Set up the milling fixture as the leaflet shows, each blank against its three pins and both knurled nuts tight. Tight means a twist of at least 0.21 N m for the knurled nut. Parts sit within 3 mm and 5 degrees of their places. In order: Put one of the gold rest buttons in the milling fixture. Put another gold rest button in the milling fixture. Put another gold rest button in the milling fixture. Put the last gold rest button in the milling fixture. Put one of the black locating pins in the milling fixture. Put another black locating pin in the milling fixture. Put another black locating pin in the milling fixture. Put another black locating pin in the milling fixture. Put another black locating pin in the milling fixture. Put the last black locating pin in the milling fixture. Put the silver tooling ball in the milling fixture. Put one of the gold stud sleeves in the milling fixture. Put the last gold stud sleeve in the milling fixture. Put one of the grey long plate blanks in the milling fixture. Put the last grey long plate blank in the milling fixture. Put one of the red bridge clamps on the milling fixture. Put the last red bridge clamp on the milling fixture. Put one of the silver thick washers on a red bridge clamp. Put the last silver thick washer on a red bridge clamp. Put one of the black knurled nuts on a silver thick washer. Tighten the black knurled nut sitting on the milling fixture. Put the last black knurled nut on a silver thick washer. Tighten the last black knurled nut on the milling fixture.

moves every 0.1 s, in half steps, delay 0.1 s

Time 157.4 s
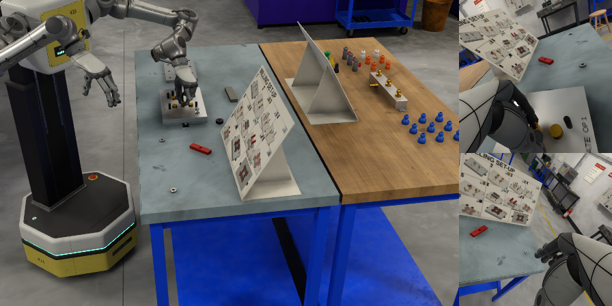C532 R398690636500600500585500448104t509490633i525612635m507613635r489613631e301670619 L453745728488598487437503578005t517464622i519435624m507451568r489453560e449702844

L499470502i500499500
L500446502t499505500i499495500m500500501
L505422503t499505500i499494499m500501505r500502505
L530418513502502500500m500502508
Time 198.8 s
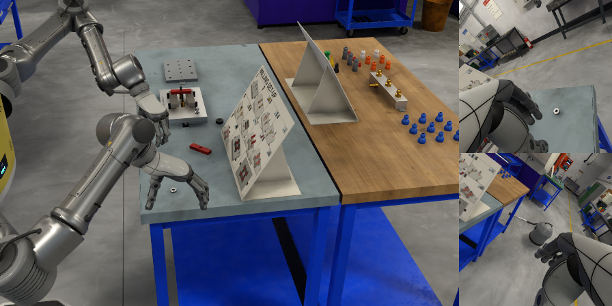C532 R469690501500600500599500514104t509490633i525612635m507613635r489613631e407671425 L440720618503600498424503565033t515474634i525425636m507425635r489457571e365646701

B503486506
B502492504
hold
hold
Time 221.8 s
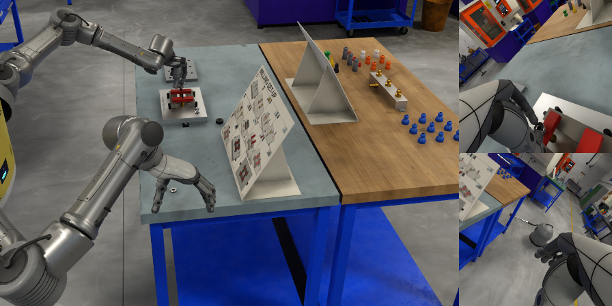C532 R472690499500600500599500516104t509490633i525612635m507613635r489613631e410671422 L450734745500600501465501406004t517464622i518436624m507452568r489453561e355658704

Lt499494498
Lt499494498
L497504497t499494498
L497510497t499494498
L498512499t499495498
L500508498t499494498
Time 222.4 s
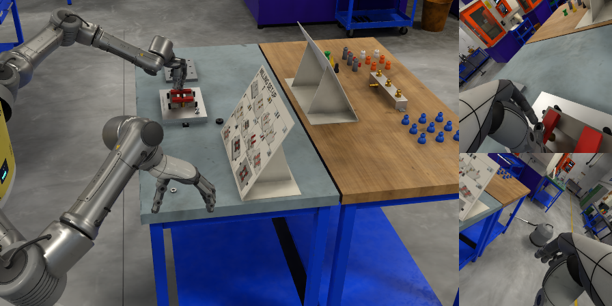C532 R472690499500600500599500516104t509490633i525612635m507613635r489613631e410671422 L450736745500600501465501406004t517464622i518435624m507452568r489453561e355659704

Lt498495498
Lt498495498
Lt498495498
Lt498495498
Lt499496499i501505498
L498498499t499499500i500502500
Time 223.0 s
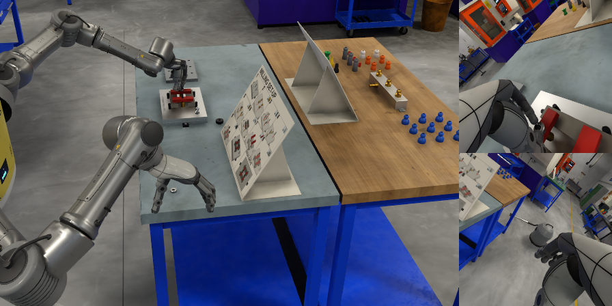C532 R472690499500600500599500516104t509490633i525612635m507613635r489613631e410671422 L450736745500600501465501406004t517464622i518435624m507452568r489453561e355659704

L498500499t500501500i500499500
hold
L498496499t500501500i500498500
L498480499t500502500i500498500
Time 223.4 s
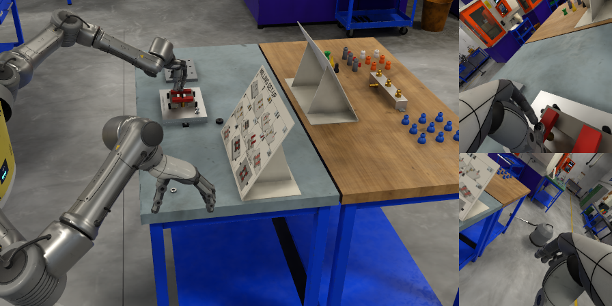C532 R472690499500600500599500516104t509490633i525612635m507613635r489613631e410671422 L450737745500600501465502406005t517465622i518435624m507452568r489453561e355659704

L498462490t499504500i499496500m500500502r500501502
L498458459t499507500i499493500m500501506r500502505
L501466421500502500500t499507500i499493500m500502508r500503507
L503476388500506500500t499504500m500501508r500502507e501484498
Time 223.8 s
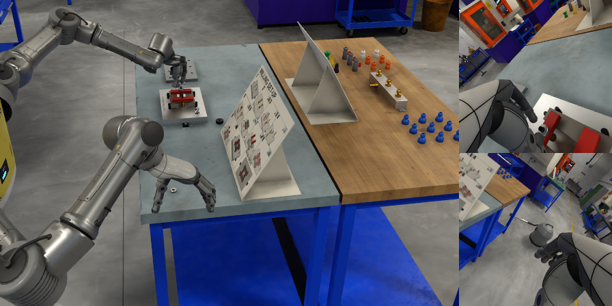C532 R471690499500600500599500516104t509490633i525612635m507613635r489613631e410671422 L450730740501600502465502406013t516470622i518429624m507453572r489455564e353656704

L503484370498510500500m500500506r500501505e507486496
L503490361498512500500e513490495
L503492359499514502500r500500502e523494492
L503496359499516502500
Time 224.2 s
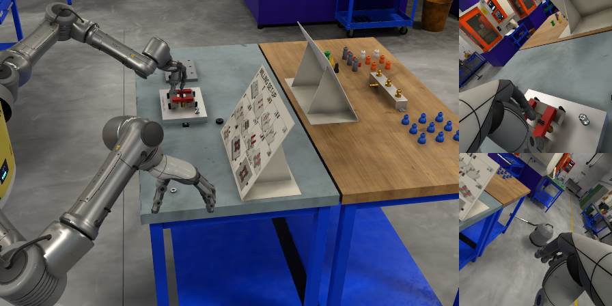C532 R472690499500600500599500516104t509490633i525612635m507613635r489613631e410671422 L451727714501600502458502409017t516472622i517426624m507453580r489457570e353653704

L503498359498518500500
L503500359498518500500
L504502357499518502500e554506485
L505502359499520502500e565510478
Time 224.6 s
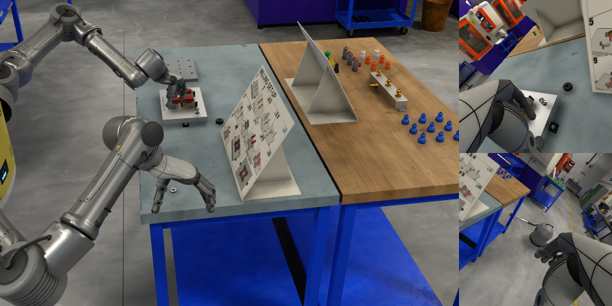C532 R472690499500600500599500516104t509490633i525612635m507613635r489613631e410671423 L452727685502600502448502415017t516472622i517426624m507453580r489457571e361654701

L502504357499520502500e568512475
L501508360498520500500e574516467
L503508361498520500500e579516462
L503508361498518500500e586520454
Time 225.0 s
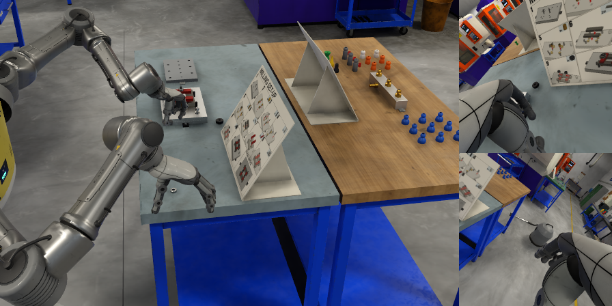C532 R472690499500600500599500516104t509490633i525612635m507613635r489613631e410671422 L453728655501600502436502423017t516472622i517426624m507453580r489457571e375657695

L503512361498518500500e590524445
L503516361500516500500e593526436
L502518364500516500500e592528428
L502524366498514500500e588534421
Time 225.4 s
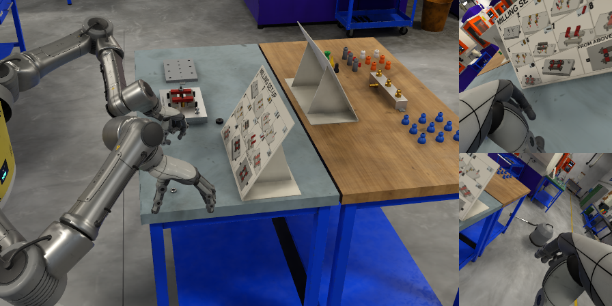C532 R472690499500600500599500516104t509490633i525612635m507613635r489613631e410671422 L454731626501600502427502432017t516472622i517426624m507453580r489457571e394662683

L502532372498512500500e582534416
L501540393
L499544420
L497546455
